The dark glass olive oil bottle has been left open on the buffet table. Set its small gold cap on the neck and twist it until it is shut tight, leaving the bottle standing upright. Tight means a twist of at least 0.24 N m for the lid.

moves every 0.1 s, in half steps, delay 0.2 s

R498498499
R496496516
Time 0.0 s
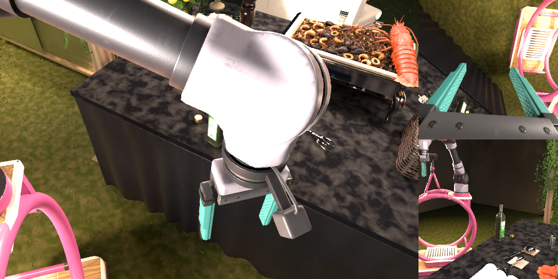C548 R516605303499600500404499473080e422520325

R494494540500502500497
R491490567
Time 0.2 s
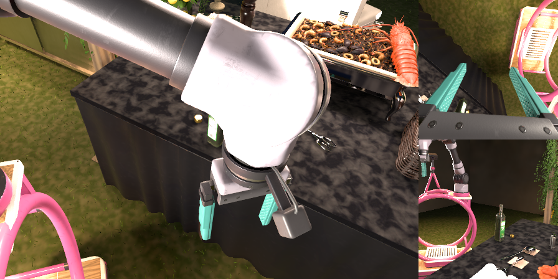C548 R516605303499600500404499474080e422520325

R490488586500502500500
R490486605500504500500
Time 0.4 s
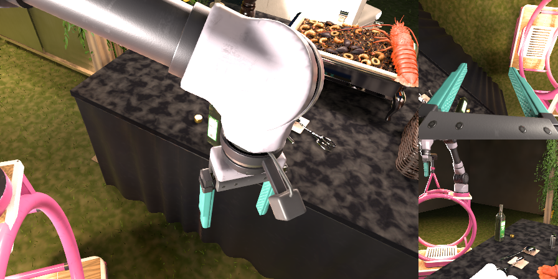C548 R516605311499600500403499474077e421518329

R488488621500506500496
R488488627500506500500
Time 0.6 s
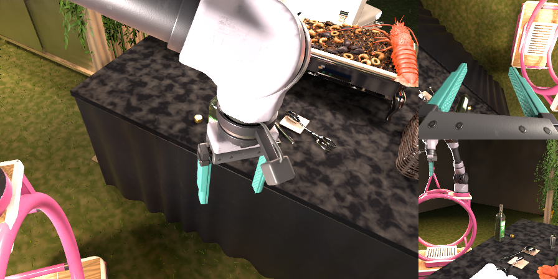C548 R515603319499600500403499475077e420517331

R490488628502506501500
R490488628502506501500
